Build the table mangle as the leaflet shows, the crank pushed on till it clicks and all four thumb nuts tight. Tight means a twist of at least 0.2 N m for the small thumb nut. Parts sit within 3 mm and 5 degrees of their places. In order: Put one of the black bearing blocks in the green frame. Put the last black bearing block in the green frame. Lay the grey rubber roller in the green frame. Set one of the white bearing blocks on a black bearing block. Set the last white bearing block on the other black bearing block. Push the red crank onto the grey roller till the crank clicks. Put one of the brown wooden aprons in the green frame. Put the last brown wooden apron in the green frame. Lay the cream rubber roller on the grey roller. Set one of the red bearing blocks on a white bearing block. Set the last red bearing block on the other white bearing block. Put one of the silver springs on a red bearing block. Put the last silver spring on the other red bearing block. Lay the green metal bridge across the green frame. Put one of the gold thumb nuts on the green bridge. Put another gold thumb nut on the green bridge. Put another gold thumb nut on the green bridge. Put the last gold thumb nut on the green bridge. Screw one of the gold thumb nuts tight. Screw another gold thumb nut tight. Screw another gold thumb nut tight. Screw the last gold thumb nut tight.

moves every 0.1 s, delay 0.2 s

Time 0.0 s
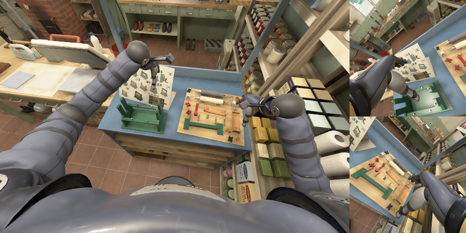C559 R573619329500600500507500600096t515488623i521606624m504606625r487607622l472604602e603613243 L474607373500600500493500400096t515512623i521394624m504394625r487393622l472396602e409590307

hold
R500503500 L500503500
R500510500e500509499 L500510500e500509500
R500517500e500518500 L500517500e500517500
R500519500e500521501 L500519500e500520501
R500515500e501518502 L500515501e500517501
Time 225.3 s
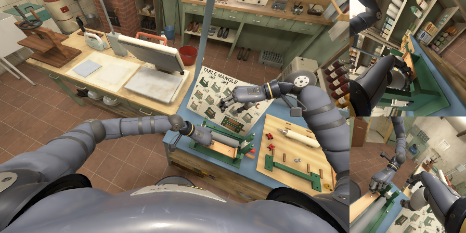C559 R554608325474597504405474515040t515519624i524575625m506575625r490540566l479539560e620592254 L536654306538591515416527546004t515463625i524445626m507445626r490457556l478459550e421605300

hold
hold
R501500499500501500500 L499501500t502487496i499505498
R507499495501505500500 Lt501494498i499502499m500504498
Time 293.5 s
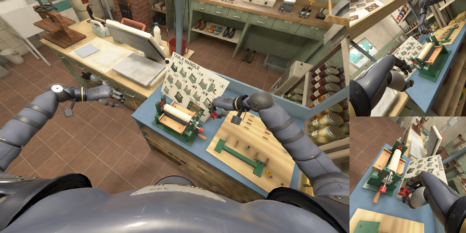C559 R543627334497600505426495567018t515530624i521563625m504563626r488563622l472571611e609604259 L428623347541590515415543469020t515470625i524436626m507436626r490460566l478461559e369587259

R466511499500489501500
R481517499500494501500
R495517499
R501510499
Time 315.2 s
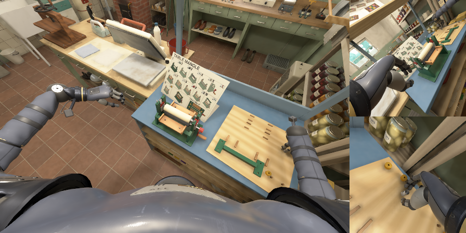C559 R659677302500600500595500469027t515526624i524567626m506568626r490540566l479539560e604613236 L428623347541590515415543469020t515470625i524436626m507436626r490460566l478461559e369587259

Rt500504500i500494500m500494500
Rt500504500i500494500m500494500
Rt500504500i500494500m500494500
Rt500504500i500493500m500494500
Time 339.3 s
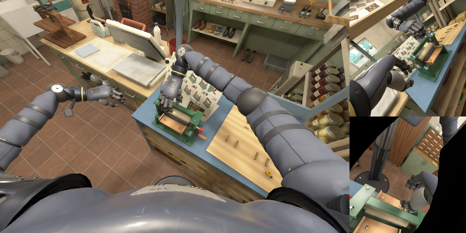C559 R497618337500599486439489422041t516519624i520574626m504575626r487575621l472577609e562582310 L428623347541590515415543469020t515470625i524436626m507436626r490460566l478461559e369586259

R520493501502524500500e519531478
R524493503502525499500e517527478
R525494504501524499500e516523479
R524495503501522499500e514519481
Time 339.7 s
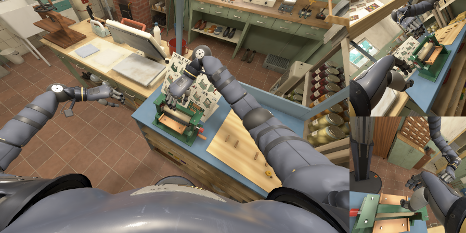C559 R505615337496599490414491449041t516519624i520574626m504575626r487575621l473577609e570596300 L428623347541590515415543469020t515470625i524436626m507436626r490460566l478461559e369587259

R522496503501519499500e511515483
R517497503501514499500e508510487
R511498501500508499500e504506493
R505499500500504500500
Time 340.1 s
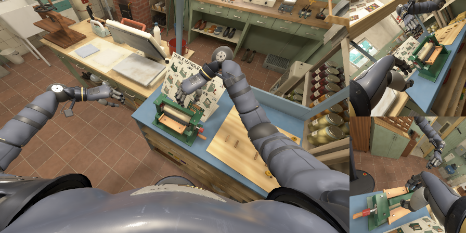C559 R514613339494600493403493476041t516519624i520574626m504575626r487575621l473577609e575603293 L428623347541590515415543469020t515470625i524436626m507436626r490460566l478461559e369587259

R501500500500501500500
hold
hold
hold
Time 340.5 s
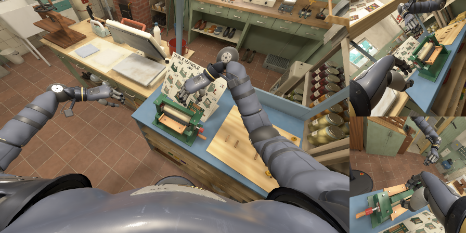C559 R516613339494600493402493480041t516519624i520574626m504575626r487575621l472577609e576604292 L428623347541590515415543469020t515470625i524436626m507436626r490460566l478461559e369587259

Rt499499501i501503500m500501500
Rt499491502i501512502m500507501r501492497l500497500
Rt499480501i502521501m501518501r501477484l503481494
Rt500474498i502523499m502526500r502465460l506465478
Rt501478497i502519497m502524499r502475453l506466457
R500500500i501512497r501490463l502482460
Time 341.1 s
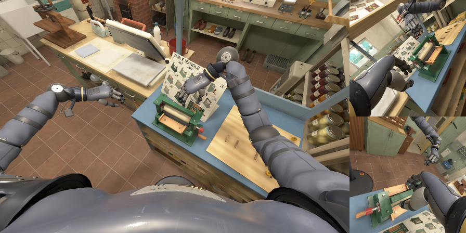C559 R516613339494600493402493479067t514506626i522590627m505586627r488558612l474565607e576604292 L428623347541590515415543469020t515470625i524436626m507436626r490460566l478461559e369587259

Rt500494499m500507499l501496476
Rl501501490
Rr501500498l501500495
R502500499500502500500t500511502i500491502m500495500
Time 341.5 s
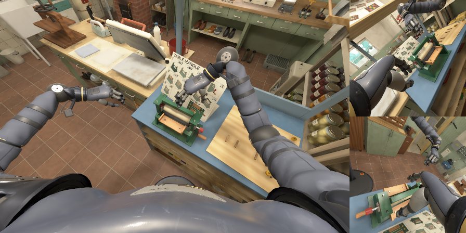C559 R516613339494600493402493479096t515488623i523606624m506606625r490540568l478539564e576604292 L428623347541590515415543469020t515470625i524436626m507436626r490460566l478461559e369587259

R510503494500508500500t500517502i500484502m500488500r500500499e518503489
R520506487500515499500t500515501i500485501m500488500e533505478
R530508481500522499500t500510500i500490500m500488500
R537510477499527499500t500509499i500491499m500488500
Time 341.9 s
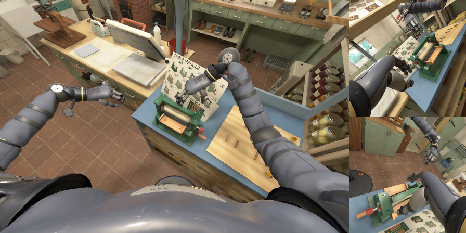C559 R519614337494600493401494488081t515500625i523594626m506598625r490540566l479539560e584605286 L428623346541590515415543469020t515470625i524436626m507436626r490460566l478461559e369586259

R538511475499529499500t500513500i500489500m500488500
R538511476499529499500t500513500i500489500m500488500
R538512477499529499500t500504500i500495500m500489500
R538512478499529499500t500502500i500495500m500495500e523503441
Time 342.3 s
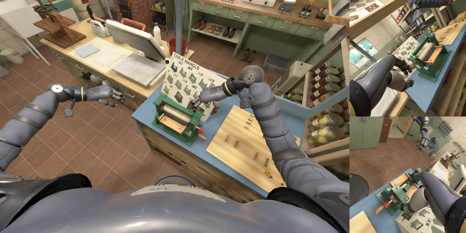C559 R534618327493600495404495529054t515513624i523581625m506584625r490540566l479539559e599610264 L428623347541590515415543469020t515470625i524436626m507436626r490460566l478461559e369587259

R539513478499529499500t500498500i500499500m501500500e517501440
R540515478499529498500t501509499i500494499m500497499r500500499l500501499e512498439
R540515479499529498500t500503500i500499500m500498500r501500500l500501500e506497440
R541516480499529498500t501511498i500494499m500493499r500500499l500500499e498498442
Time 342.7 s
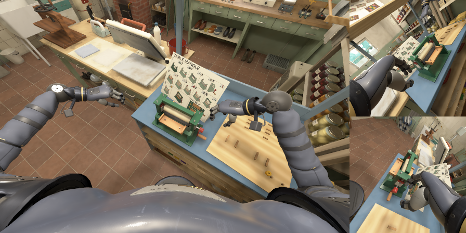C559 R551624317493600497427497568045t515516625i523576625m506577625r490540566l479539559e607610237 L428623347541590515415543469020t515470625i524436626m507436626r490460566l478461559e369587259

R541518481499529498500t500498500i500501500m500499500r500500501l500500501
R541518481499529499500
R542519481499530499500t499495501
R542521480499530498500
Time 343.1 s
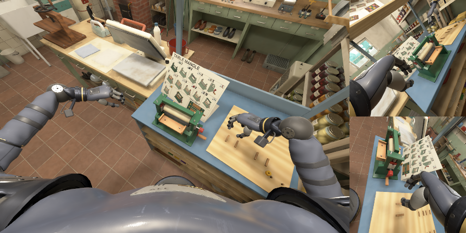C559 R570631308493600499464499593034t516523624i523572625m506573625r490540566l478539559e603610212 L428623347541590515415543469020t515470625i524436626m507436626r490460566l478461559e369587259

R540522478499529498500
R538522477499529498500
R537523476499530498500
R536525475498530498500
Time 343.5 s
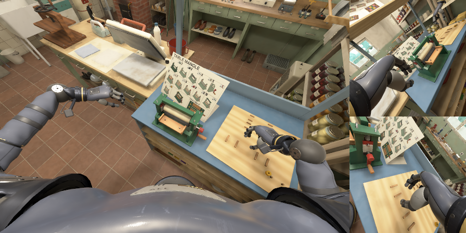C559 R588639299495600501509499600040t515519624i523574625m506574625r490540566l478539560e589611195 L428623347541590515415543469020t515470625i524436626m507436626r490460566l478461559e369587259

R534526474498530499500
R533527473499530499500
R532528472499530499500e472503491
R530528472499529499500e490496490
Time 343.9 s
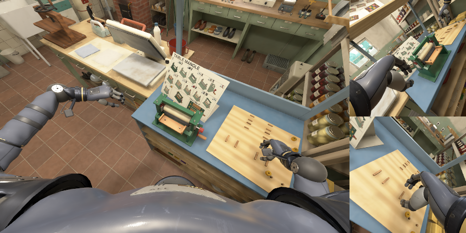C559 R604649287497600501552500585040t515519624i523574625m506574625r490540566l478539560e572614189 L428623347541590515415543469020t515470625i524436626m507436626r490460566l478461559e369587259

R530528473499528499500e499495492
R527528476499526499500e502497497
R517526485499517499500e499501502
R507523494499507499500
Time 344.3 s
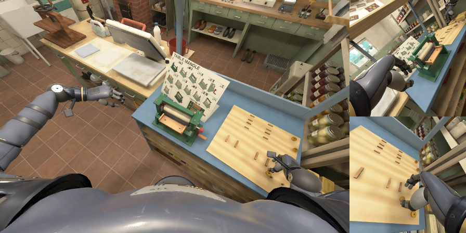C559 R618661275499600501583500555040t515519624i523574625m506574625r490540566l478539560e570612185 L428623347541590515415543469020t515470625i524436626m507436626r490460566l478461559e369586259

R501513499
R499504500
hold
hold
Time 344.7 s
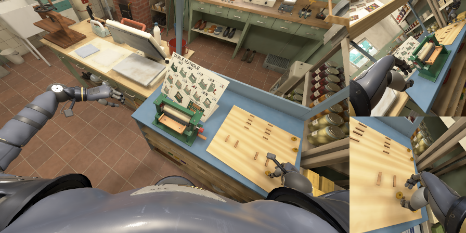C559 R621668272500600500589499546040t515519624i523574625m506574625r490540566l478539560e569613186 L428623347541590515415543469020t515470625i524436626m507436626r490460566l478461559e369586259

R500507500
R500515500500501501500e505500501
R500520500e510497500
R500521500e506499502
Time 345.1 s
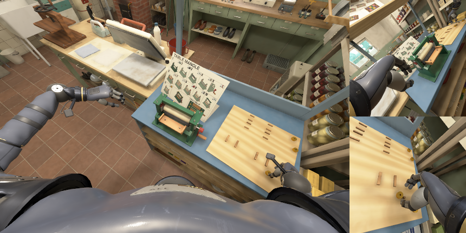C559 R621671272500600500589500546040t515519624i523574625m506574625r490540566l478539560e569613186 L428623347541590515415543469020t515470625i524436626m507436626r490460566l478461559e369587259

R500518500
R500512500
R499505500
hold
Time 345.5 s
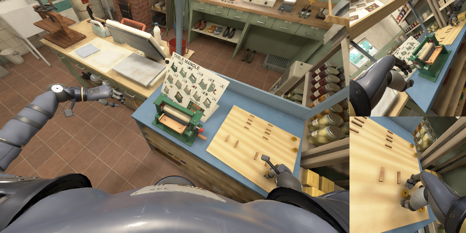C559 R621679272499600500589500545040t515519624i523574625m506574625r490540566l478539560e570613187 L428623347541590515415543469020t515470625i524436626m507436626r490460566l478461559e369587259

hold
hold
Rt500505500i500497501m500497501
Rt500506500m500496501
Rt500506500i500496500m500495500
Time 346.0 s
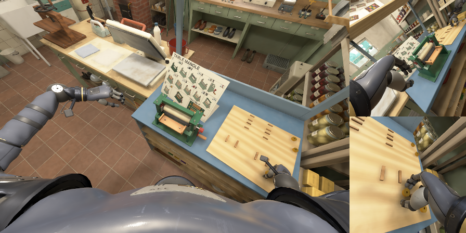C559 R621680272500600500589500545040t515519624i523574625m506574625r490540566l478539560e570613187 L428623347541590515415543469020t515470625i524436626m507436626r490460566l478461559e369587259

Rt500505500i500494500m500494500
Rt500504500i500494500m500494500
Rt500504500i500495500m500495500
Rt500504500i500494500m500494500
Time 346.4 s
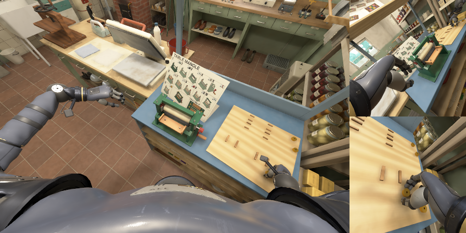C559 R621680272500600500589500545027t515526624i523568626m506567626r490540566l478539560e570613187 L428623347541590515415543469020t515470625i524436626m507436626r490460566l478461559e369587259

Rt500504500i500494500m500494500
Rt500499500i500494500m500499500
Rt500505499i500498499m500498498r500500499
R500499500t501511497i500497498m500496497r500500498l501500498
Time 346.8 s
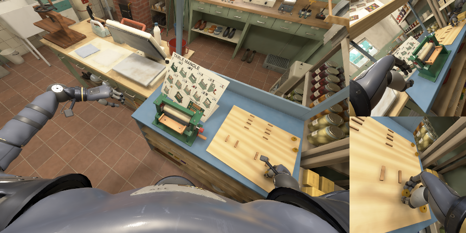C559 R621680272500600500589500545020t515528625i524563626m506563627r490540566l478539560e570613187 L428623347541590515415543469020t515470625i524436626m507436626r490460566l478461559e369587259

R500493500t501516496i499496498m500494497r500500497
R501484500t501512497i499496499r500500497l501500497
R501478499m500494498r500500497
R500476499i499495498r500500497l501500497
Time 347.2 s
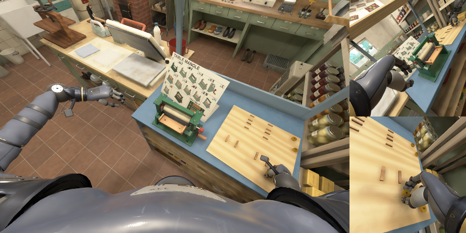C559 R621678272499600500589500545018t515530624i524562625m506563625r490540564l479539558e570613186 L428623347541590515415543469020t515470625i524436626m507436626r490460566l478461559e369587259

R499485500r500500497
hold
Rr500500497l500500498
R501500500
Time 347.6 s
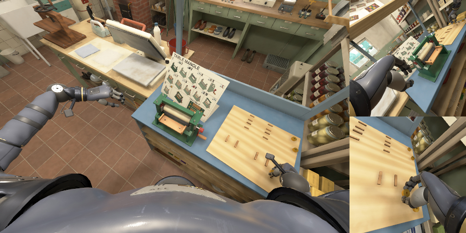C559 R621670272500600500589500545018t515530625i523562625m507563625r490540561l479539555e572611185 L428623347541590515415543469020t515470625i524436626m507436626r490460566l478461559e369587259

R499498502500499500500
R492492514500494500500r500501498l500501498
R484486527500489500500
R479481537499486500500e523503516
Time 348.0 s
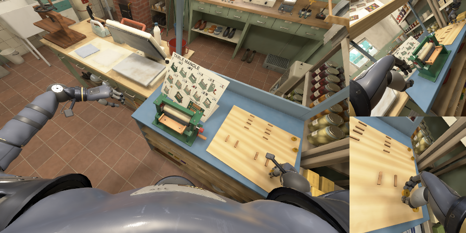C559 R620669273500600500588500547018t515530625i523562625m507563625r490540559l479539553e573611186 L428623347541590515415543469020t515470625i524436626m507436626r490460566l478461559e369587259

R476477541499484500500t501512497r499501499l500501499e527504521
R475476543500482500500m499493498e526505526
R474477543500482501500t501513496i499495499r499501499l500501499e526506530
R474477543500483501500t501514496i499494499r500502499e526506535
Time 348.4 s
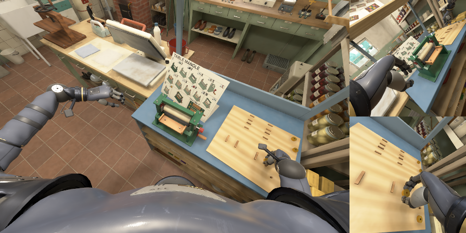C559 R611660290500600499575500566018t515530625i523562625m507563625r490541557l479541551e583614195 L428623347541590515415543469020t515470625i524436626m507436626r490460566l478461559e369587259

R474476543500483500500m500492497
R473476542500482500500t501514496i499493498
R472477540500481501500
R468477537500481501500
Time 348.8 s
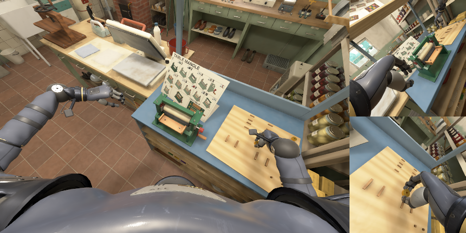C559 R599650309500600499555501583018t515530624i523562626m506563626r490543556l478542551e594616212 L428623347541590515415543469020t515470625i524436626m507436626r490460566l478461559e369586259

R464476534501480500500
R460477530501479500500
R457479526500478501500
R454480521500478501500
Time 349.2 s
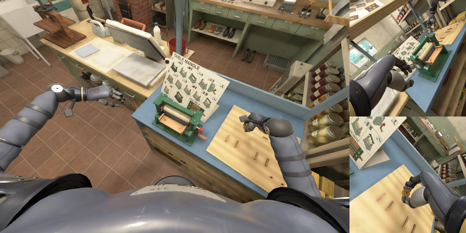C559 R584640325501600499528501596017t515530624i523562625m506563626r490543556l478542551e599616231 L428623347541590515415543469020t515470625i524436626m507436626r490460566l478461559e369586259

R452481516500478501500
R449482512500478501500
R448483509500478501500
R448485507500478501500
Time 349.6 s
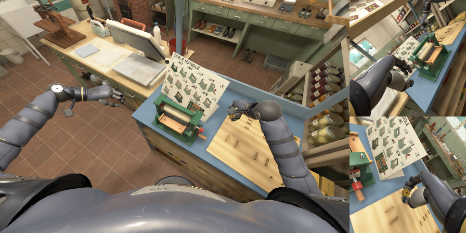C559 R564631334501600499494501600017t515530624i523562625m506563626r490543556l478542551e598616248 L428623347541590515415543469020t515470625i524436626m507436626r490460566l478461559e369586259

R448486509500478501500
R448487512500477500500
R448488514500477500500
R449490517500477501500
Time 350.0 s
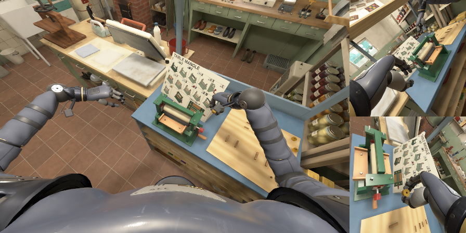C559 R541624338501600499460501592017t515530624i523562625m506563626r490543556l478542551e591615265 L428623347541590515415543469020t515470625i524436626m507436626r490460566l478461559e369586259

R449491520500477501500
R450493523500477501500
R452494525500476501500
R453495527500476501500e470478538
